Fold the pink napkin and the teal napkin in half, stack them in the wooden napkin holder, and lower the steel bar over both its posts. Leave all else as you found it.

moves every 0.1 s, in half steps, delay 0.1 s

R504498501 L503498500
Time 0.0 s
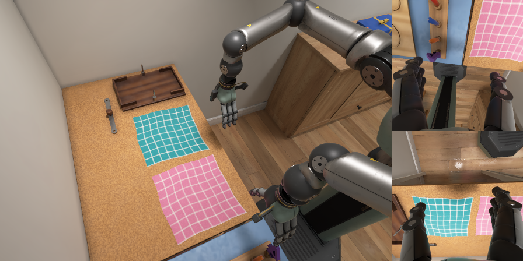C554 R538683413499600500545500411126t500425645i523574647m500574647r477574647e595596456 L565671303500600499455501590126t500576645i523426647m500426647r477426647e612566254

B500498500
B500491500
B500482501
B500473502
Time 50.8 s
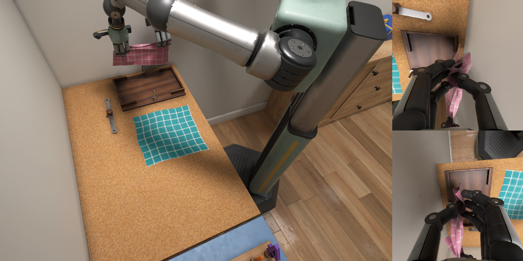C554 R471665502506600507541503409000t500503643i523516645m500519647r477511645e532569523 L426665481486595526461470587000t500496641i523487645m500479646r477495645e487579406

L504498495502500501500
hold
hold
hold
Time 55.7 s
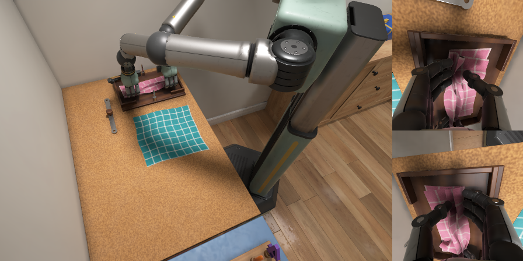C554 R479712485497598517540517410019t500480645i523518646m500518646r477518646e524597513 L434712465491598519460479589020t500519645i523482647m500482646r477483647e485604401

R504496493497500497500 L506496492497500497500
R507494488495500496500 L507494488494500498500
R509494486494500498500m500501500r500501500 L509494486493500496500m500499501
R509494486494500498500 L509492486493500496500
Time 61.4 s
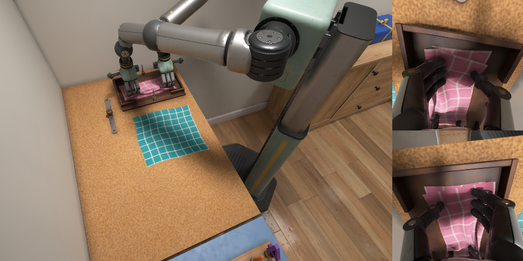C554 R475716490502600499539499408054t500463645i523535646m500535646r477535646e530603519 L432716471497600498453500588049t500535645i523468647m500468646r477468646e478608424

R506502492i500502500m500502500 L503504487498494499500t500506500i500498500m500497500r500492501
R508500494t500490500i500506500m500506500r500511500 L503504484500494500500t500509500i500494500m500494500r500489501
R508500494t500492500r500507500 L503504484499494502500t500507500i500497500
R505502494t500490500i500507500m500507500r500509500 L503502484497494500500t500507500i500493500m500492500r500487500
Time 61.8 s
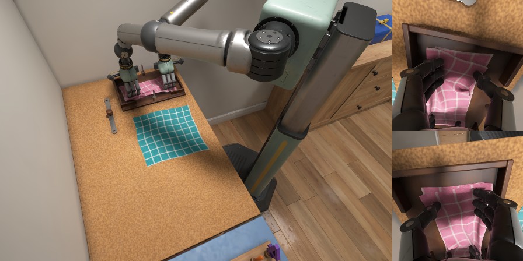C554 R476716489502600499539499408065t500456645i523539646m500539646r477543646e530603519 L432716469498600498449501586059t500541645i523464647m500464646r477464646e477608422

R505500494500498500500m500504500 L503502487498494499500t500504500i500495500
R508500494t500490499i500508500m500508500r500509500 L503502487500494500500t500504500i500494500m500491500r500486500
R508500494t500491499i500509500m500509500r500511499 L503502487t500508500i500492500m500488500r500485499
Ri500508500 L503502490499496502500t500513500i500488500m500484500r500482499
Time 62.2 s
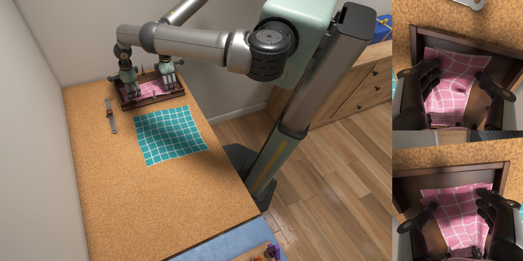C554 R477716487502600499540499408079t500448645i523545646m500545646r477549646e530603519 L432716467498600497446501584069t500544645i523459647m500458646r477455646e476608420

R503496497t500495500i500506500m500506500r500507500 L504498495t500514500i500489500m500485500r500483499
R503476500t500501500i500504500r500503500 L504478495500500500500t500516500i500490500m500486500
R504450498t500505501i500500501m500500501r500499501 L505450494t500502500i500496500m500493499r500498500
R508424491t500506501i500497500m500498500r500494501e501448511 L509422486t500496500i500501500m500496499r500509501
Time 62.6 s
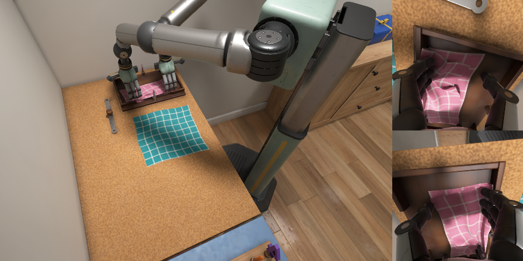C554 R477713487502600499540499408090t500444644i523552646m500552646r477557646e530602519 L431714467498600497445501583095t500557645i523448647m500444647r477438646e475606418

R511410481t500505501i500496500m500496500 L513406482t500493500i500501500m500497499r500504501
R513414482r500495500 L512410479i500504500m500505501r500505501
R511432483t500502500i500498500r500495500 L511428481t500498500i500504500m500506501r500506500
R508458491t500499500r500499500 L509456489m500507501r500505500
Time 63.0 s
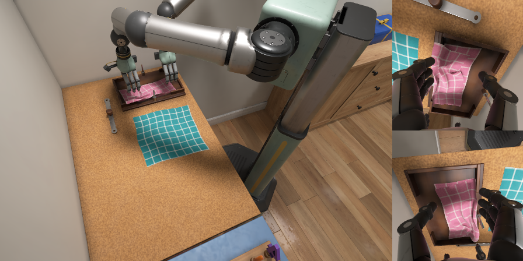C554 R479695483501600499540499408082t500449645i523549646m500549647r477551647e530590523 L433696463497600497445501583090t500551645i523449647m500443646r477444647e470593408

R503484497t500504500i500496500m500497500r500498500 L505482497m500505500r500505500
R501496498t500501500i500499500m500499500r500498500 L503496500m500504500r500504500
R503498500t500502500i500498500m500498500 Lt500499500m500504500
Rt500499500i500501500m500501500 Li500502500m500501500r500502500
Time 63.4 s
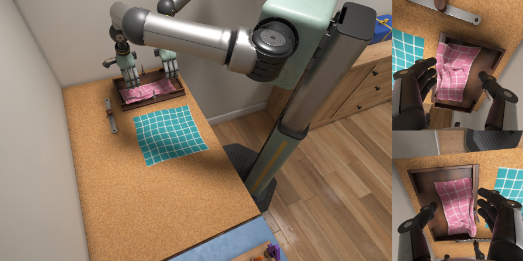C554 R479692482502600499540499408079t500451645i523547647m500547647r477549647e531587523 L434692462498600497445501583084t500551645i523452647m500449647r477450647e470590405

Lt500501500i500501500m500501500r500501500
Lt500499500r500501500
Lt500495500i500502500m500503500r500504500
R502500501 Lt500499500i500499500m500501500r500501500
L503498503t500499500i500499500
L503498503
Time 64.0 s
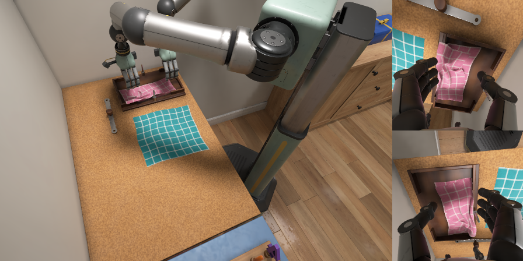C554 R479692483502600499540499408080t500450645i523547647m500547647r477548647e531587523 L434692462498600497445501583079t500549645i523453647m500452647r477453647e470590405

Lr500499500
hold
hold
R500508503500498500500t500504500i500496500m500496500r500497500 L503506503506502499500t500497500i500503500m500503500r500504500
R498518506t500507500i500493500m500493500r500493500 L504516508511504499500t500494500i500507500m500507500r500507500
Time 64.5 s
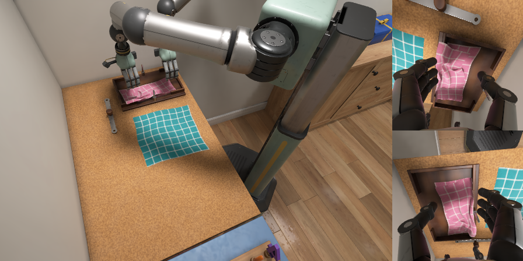C554 R479692483502600499540499408080t500450645i523547647m500547647r477548647e531587523 L434692463498600498445501583079t500549645i523452647m500452647r477453647e470590406

R495522506500496500500t500510500i500490500m500490500r500490500 L504520508514506499500t500490500i500510500m500510500r500511500
R493522505t500510500i500489500m500489500r500489500 L502518510514506499500t500490500i500512500m500511500r500512500
R496522505500496503500t500508500i500488500m500488500r500488500 L504518511514504499500t500492500i500512500m500512500r500512500
R497520503t500508500i500488500m500488500r500488500 L505518509514504499500t500491500i500512500m500512500r500512500
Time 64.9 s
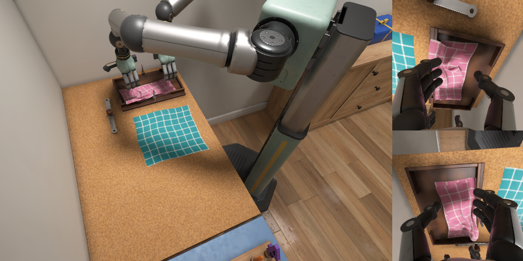C554 R477697484502600499542498409060t500459645i523537647m500537647r477538647e530590522 L434697465500600507448493585061t500541645i523463647m500462647r477464647e469593401

R498520506499496502500t500510500i500489500m500489500r500488500 L504516508513506500500t500490500i500512500m500512500r500512500
R496520505500496500500t500511500i500495500m500495500r500495500 L504516508513506500500t500488500i500512500m500512500r500512500
R495520506500496500500t500503500i500499500m500499500r500499500 L504518511514504499500t500488500i500511500m500511500r500505500
R495520506t500504499i500497500m500497500r500497500 L502518510514504499500t500488500i500505500m500506500r500505500
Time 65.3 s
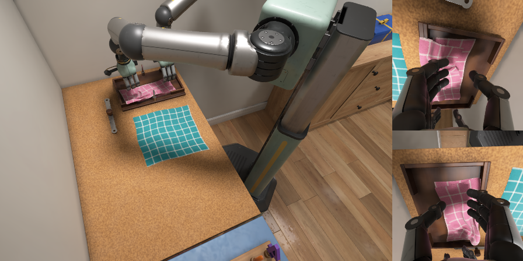C554 R476702485501600499545499411040t500469645i523526647m500526647r477527647e530593521 L435701467501599517451485586036t500530645i523476647m500476647r477477647e468596397

R495520506500498503500t500502500i500499500m500499500r500498500 L502518510514504499500t500494500i500504500m500504500r500504500
R496522505500496503500t500501500r500499500 L505520509513506500500t500494500
R499530504t500506499i500498499m500498499r500498499 L504528508512504502500t500497499i500503499m500503499r500502499
R499538504500498500500t500501500i500499500m500499500r500499500 L503536505510504500500t500498500i500501500m500501500r500501500
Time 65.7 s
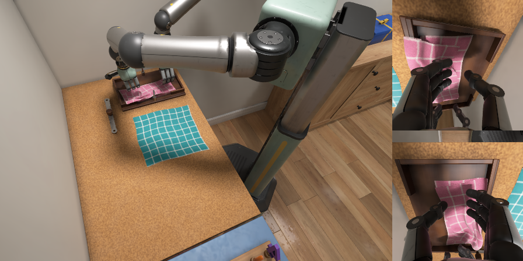C554 R474707486501600499547499412037t500471645i523525647m500525647r477525647e529596519 L435706470502596526455477586022t500522645i523481647m500481647r477481647e468600393

R499540502t500502500 L503538503t500499500
R502536501t500505499i500497500m500497500r500497500 L503536500t500499500
R504524501t500501500i500500501m500500501r500499500 L503524503
R504514501i500501500m500501500r500501500 L504514501
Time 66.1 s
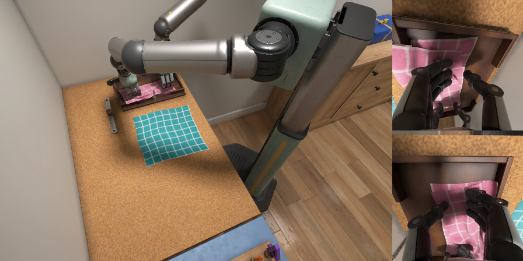C554 R474716486501600499548499412031t500474645i523523646m500523646r477523646e529602517 L435714470503595530456475586020t500520645i523482647m500482647r477482647e468606393

R503506500 L503506500
hold
Rt500499501
Ri500502501 Li500498501
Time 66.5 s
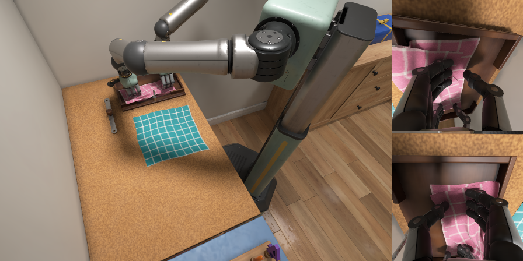C554 R474716486500600499548499412031t500475644i523523646m500524646r477524646e529603516 L435715470502595530456474586020t500520645i523484646m500482647r477482647e469607394

Rm500502501r500502501 Li500497501
Rt500498501i500502501
hold
Ri500502501 Li500496501
Rt500497501r500502501 L500500503
Ri500503501 L495500506
L490502509i500496502
Rt500497501 L486502514
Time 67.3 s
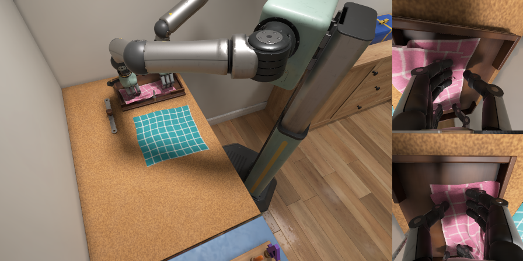C554 R474716486500600499548499412032t500475645i523524646m500524647r477524647e529603516 L434715471502595530456474586020t500520645i523482646m500482647r477482647e469607395

L483502514
Rm500502500r500503500 L483502514
Rt500497501 L483504514
Rt500496501 L483504514
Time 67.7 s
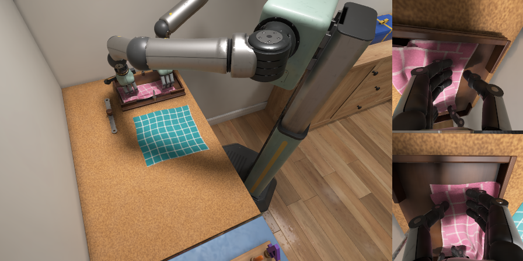C554 R474716486500600499548499412032t500475645i523524646m500524647r477524647e529603516 L430715474502596529456475586020t500520645i523482646m500482647r477482647e470608401

Ri500503501r500502501 L485504511
L488502511
Rr500501501 L494502508
R504508501 L497504503
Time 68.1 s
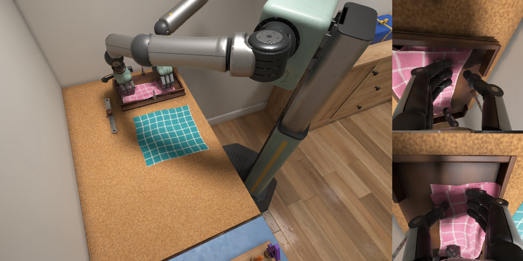C554 R474716486500600500548499412034t500474645i523524646m500525647r477525647e528603516 L426715477502596529456475586020t500520645i523482647m500482647r477482647e472609407

Rr500501501
Rm500500501
Rm500499500
Rr500501500
L500504500501500498500
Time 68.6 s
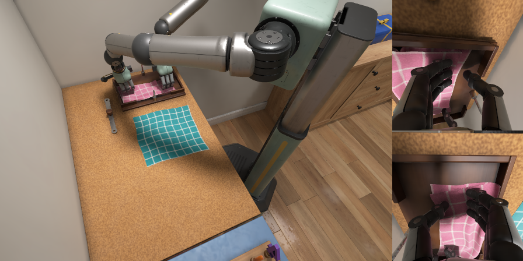C554 R474716486500600499548499412034t500474645i523524647m500525647r477525647e529603516 L426715477502596529456475586020t500520645i523482647m500482647r477482647e472610408

R505508507r500501500 L500502503
R503506513r500501500 L501502506
R502506523i500503501r500500501e500500503 L500500510
R503506528r500500501e503496505 L498500514i500498501
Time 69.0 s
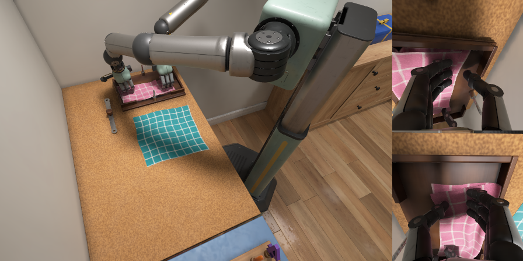C554 R474716487500600499548499412033t500474645i523526647m500525647r477525647e529603516 L426715477503595530455475586020t500520645i523482647m500482647r477482647e472610409

R503506534500500500500r500499500 L498500514
R502508533 L498502514
R503508531i500500501 L500502513
R503508528i500499501 L501500511i500499501
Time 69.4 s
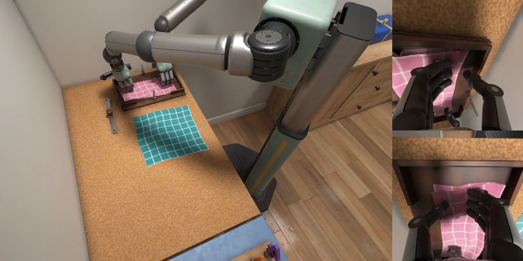C554 R473716493500600499548499412033t500474645i523527647m500525647r477525647e529602518 L424714481503595530455475586020t500520645i523481647m500482647r477482647e474611413

R504508524 L499502507
R504506517i500498500 L501500506
R507490511i500498500 L503482503
R506468505t500496500i500499500m500501500r500501500 L504462498t500501500i500497501m500499500r500499500
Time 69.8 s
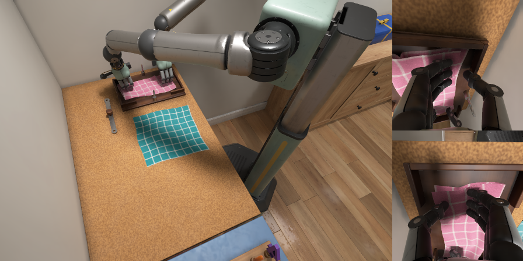C554 R472716496500600499548499412034t500473645i523527647m500525647r477524647e530602520 L424714482503595530455475586020t500520645i523482647m500482647r477482647e476612417

R508446494t500498500r500502500 L507444488497500503500t500502500i500498500m500498500r500498500
R511436483502504501500t500501500 L516438477495502503500t500501500i500500499m500499500r500499500
R517442473502506501500t500498500i500504500m500504500r500504500 L522444464489504504500t500504500i500498499m500496500r500496500
R521452465500508500500t500501500i500502500m500502500r500501500 L526454454483504504500t500501500i500500499m500499500r500499500
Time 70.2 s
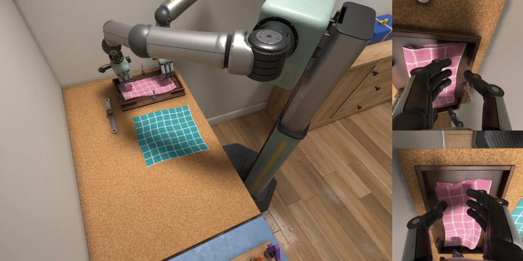C554 R474707495500600499547499412037t500470645i523525647m500525647r477526647e531595524 L425705480501596528456476586022t500521645i523480647m500481647r477481647e471603409

R522458464500508500500t500497500i500505500m500505500r500504500 L525462451482504506500t500504500i500496500m500496500r500496500
R521460463500508500500t500500499i500500499m500501500r500501500 L525464451482506506500t500501500i500499500m500499500r500499500
R519460464500508500500t500497500i500503500m500503500r500504500 L526466454482506506500t500504500i500496500m500496500r500496500
R518464468501508498500t500494500i500506500m500506500r500506500 L523468460483504504500t500501500i500499500m500499500r500499500
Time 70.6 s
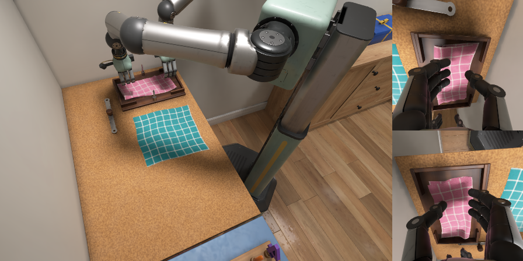C554 R478696487500600500541500409042t500470645i523529647m500529647r477529647e532590525 L430695469497599514461486591028t500524645i523478647m500478647r477478647e468594400

R514478480 L516480474489502501500t500504500i500496500m500496500r500496500
R508490491500502500500t500495500 L509490489t500507500i500494500m500493500r500494500
Lt500509500i500491500m500491500r500491500
hold
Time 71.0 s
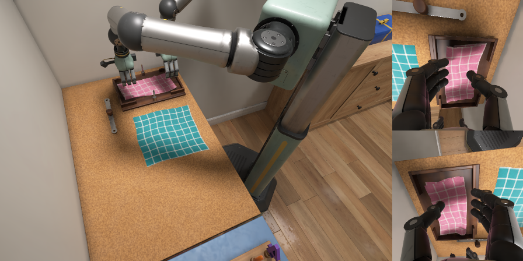C554 R480692483500600500538500407052t500464645i523534647m500535647r477534647e531587524 L433692464496600508462491592038t500528645i523473647m500473647r477473647e468589398

hold
hold
hold
B492500509
B477499526
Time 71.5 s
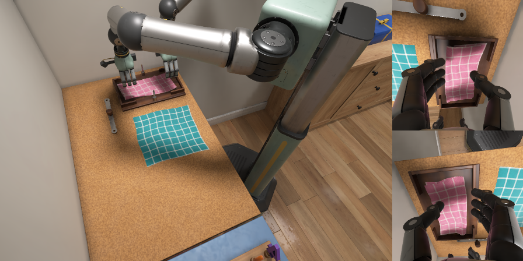C554 R480692483500600500538500407054t500464645i523535647m500535647r477534647e531587524 L433692464497600508462491592049t500534645i523467647m500468647r477468647e468589398

B462498544
B452497555
B450497558
B455498552
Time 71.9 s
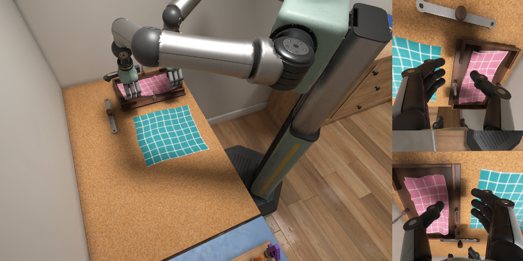C554 R485692468500600500546499411054t500464645i523535647m500535647r477534647e534587511 L440692444496600507454492588049t500534645i523467647m500468647r477467647e485589377

B466499539
B483499521
hold
hold
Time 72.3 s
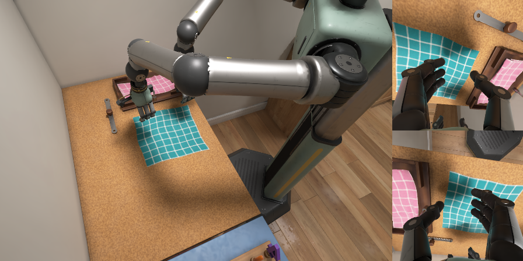C554 R498691443500600501558501419054t500464645i523535647m500535647r477535647e538588496 L457691414494600508442491581049t500534645i523467647m500467647r477467647e505589359

hold
hold
hold
hold
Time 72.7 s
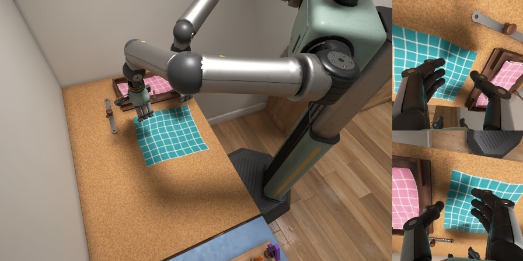C554 R496692444500600500558500419054t500464645i523535647m500535647r477535647e537587496 L454692415495600507442492581049t500534645i523467647m500467647r477467647e505589359

hold
hold
hold
R516510472500510500500 L507510485497510500500
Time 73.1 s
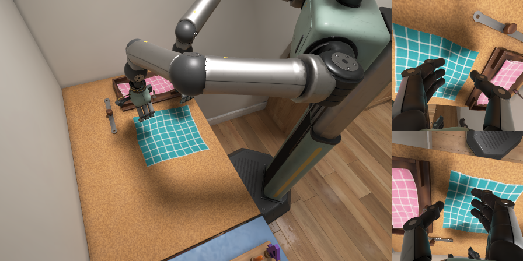C554 R497692444500600500558500419054t500464645i523535647m500535647r477535647e537587496 L455692414495600507442491581049t500534645i523467647m500467647r477467647e505589359

R533520442500520500500t500499500i500501500m500501500r500502500 L513520469494520498500t500501500i500499500m500499500r500499500
R544528419500526500500t500495500i500505500m500504500r500505500 L513528459493526496500t500505500i500495500m500495500r500495500
R543532414500528500500t500499500i500501500m500501500r500501500 L510532456493528496500t500501500i500499500m500499500r500499500
R540530421499526502500t500496500i500504500m500504500r500504500 L510532459493526496500t500504500i500496500m500496500r500496500
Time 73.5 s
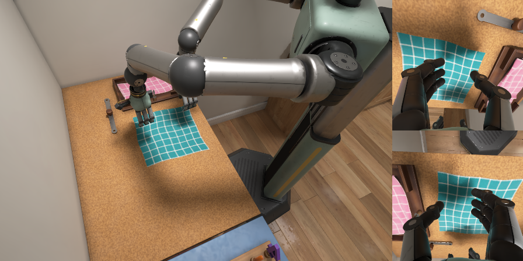C554 R502696433500600500548500412055t500463645i523536647m500536647r477536647e536592490 L457696409497600504452495588051t500535645i523466647m500466647r477466647e505590358

R531522440499522502500t500496500i500504500m500504500r500504500 L510524469494522498500t500506500i500495500m500494500r500494500
R521512465500512500500 L508512484497514497500
R510504488500504500500 L505502494i500496500
L503498500
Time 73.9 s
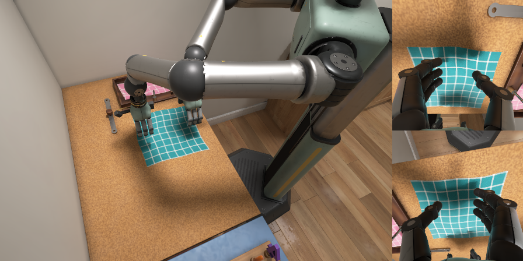C554 R508701420500600500534500406063t500459645i523540647m500540647r477540647e535599480 L458702402500600500467500594061t500540645i523461647m500461647r477461647e505591357

R503498500 L502498501499500502500
hold
hold
hold
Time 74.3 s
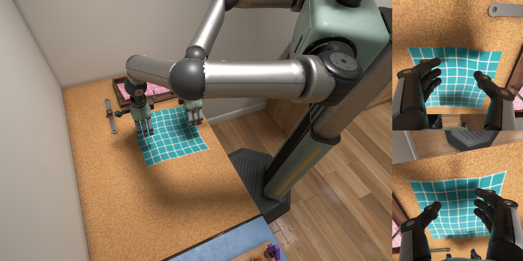C554 R509702419500600500533500406065t500458645i523541647m500541647r477541647e535599480 L458702402500600500467500594065t500542645i523460647m500459647r477459647e505591357

hold
R502522504 L504524501
R502548504 L507550501498498499500
R502564504498498499500 L507566501
R500564503497498500500 L504568501
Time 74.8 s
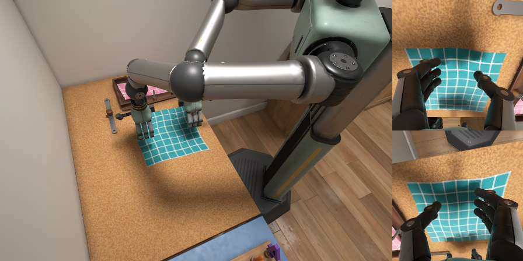C554 R509707420500600500533500406065t500458645i523541647m500541647r477541647e536602479 L459707402500600499466501594065t500542645i523460647m500459647r477459647e505595358

R502554504e505530488 L506558499
R503542503 L504542501
R503526500 L504524501
R503514500 L504514501
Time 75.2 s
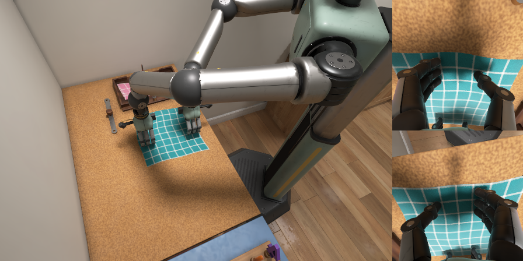C554 R508719420501600499534499406065t500458645i523541647m500541647r477541647e537609477 L459720402501600499466501594065t500542645i523460647m500459647r477459647e505603362

R502510501 L504514501500500500500
Ri500501500
Lt500501500
Rr500501500 Lr500501500
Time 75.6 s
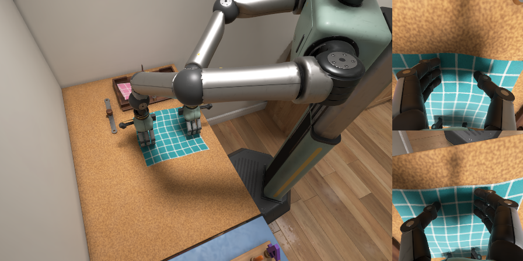C554 R508720420500600499534499406066t500457645i523540646m500540647r477540647e537610476 L459720402500600498466501594065t500541645i523459646m500459647r477459647e505604364

Rt500502500i500498500m500498500r500498500 Lt500498500i500502500m500502500r500502500
R501508506t500505500i500495500m500495500r500495500 L503512503t500495500i500505500m500505500r500505500
R500508510 L502510507
R497508513 L501510511
R497508516t500505500i500495500m500495500r500495500 L500510513t500495500r500505500
R496508517t500505500 L500510516t500495500
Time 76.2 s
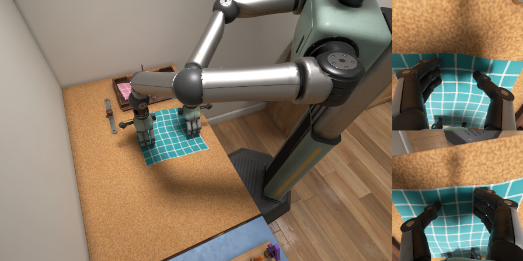C554 R508720420500600498534499406063t500458645i523539646m500539647r477539647e537610477 L459720402500600498466501594063t500539645i523459646m500459647r477460647e506605365

R495508519t500505500i500495500m500495500r500495500 L500510516t500495500i500501500m500501500
R495508519t500505500m500495500r500495500 L500510516t500496500r500505500
R495508519t500505500i500495500m500495500 L500510516t500496501
R496508520t500504500m500495500r500495500 L499510517t500496501i500501500m500501500r500501500
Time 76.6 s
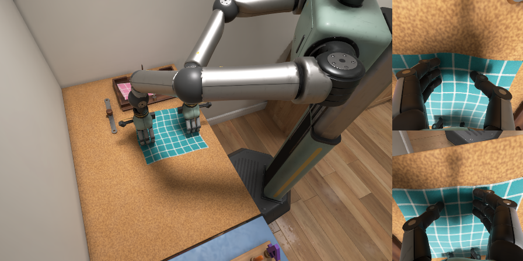C554 R507720422500600498534498406055t500465644i523538646m500537647r477537647e537610479 L458720404500600498466502594058t500533644i523458646m500458647r477460647e506605367

R495508522t500504501i500495500m500495500r500495500 L499508517t500497501m500501500r500501500
R495508522t500504501m500495500r500495500 L499510517t500497501i500501500
R495508522t500503501i500495500m500495500r500495500 L500510516t500497501i500501500m500501500r500501500
R496508520t500503501i500495500m500495500r500495500 L500508516t500498501i500501500m500501500r500501500
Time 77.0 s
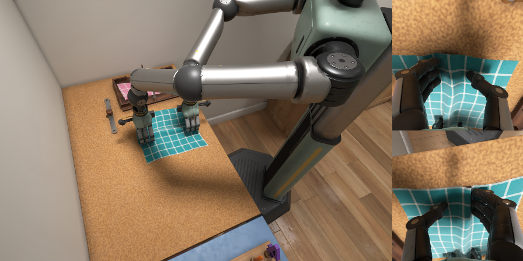C554 R507720424500600498534498406045t500473644i523536647m500536647r477536647e537609481 L457720406500600498466502594051t500525644i523456646m500456647r477457647e506606370

R495508522t500503501m500495500r500495500 L499508517t500498501i500501500m500501500r500501500
R495508522t500503501i500495500 L499508517t500498501i500501500m500501500r500501500
R495508522t500503501i500495500m500495500 L499508517t500498501i500501500m500501500r500501500
Rt500502501i500495500m500495500r500499500 Lt500498501i500501500m500501500r500501500
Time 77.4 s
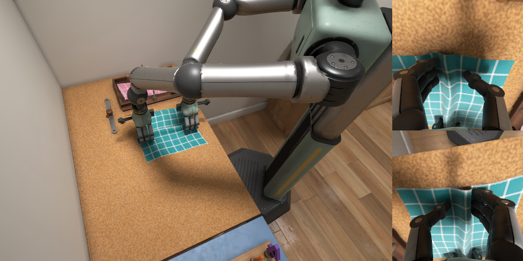C554 R506720426500600497534497406037t500479644i523535647m500535647r477535647e537609482 L456720408500600498466502594048t500519644i523454646m500453646r477454646e506607373

Rt500502501m500494500 Lt500499501m500501500r500501500
Rt500503501i500495500m500499500 Lt500499502i500501501
Ri500495500 Lt500499502m500501501r500501501
Rt500503501i500495500m500499500 Lt500498502i500501501
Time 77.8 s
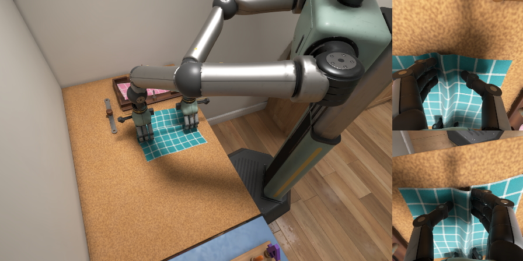C554 R506720427501600497534497406034t500484644i523533647m500536647r477535647e537609483 L456720409500600498466502594045t500515643i523451646m500451646r477452646e506607374

Rt500497501i500492499m500491499r500491499 Lt500504502i500512501m500512501r500512501
R501504508t500484500i500490499m500487499r500490499 L504504501t500526501i500522500m500521500r500520500
R501498506t500481500i500488499m500485499r500492500 L506498499t500530500i500525499m500524499r500523499
R502496504t500480500i500490499m500489499 L504498501t500531499i500522498m500521498r500519498
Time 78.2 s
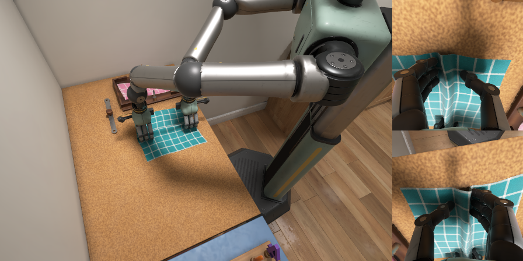C554 R505720427501600498534498406029t500484644i523532647m500531647r477529646e537609483 L456720409500600498466502594041t500516645i523456647m500457647r477458647e506607373

R504496498t500491500i500492499m500497500 L505498497t500523497i500515498m500507499r500506499
R505496497t500500501i500499500m500502500 L508496494m500497500r500497500
R507496495500500500500i500503501 L508496491t500502500i500503500m500493501r500494501
R505496494t500504501m500503501 L508496491t500493501m500502500r500501500
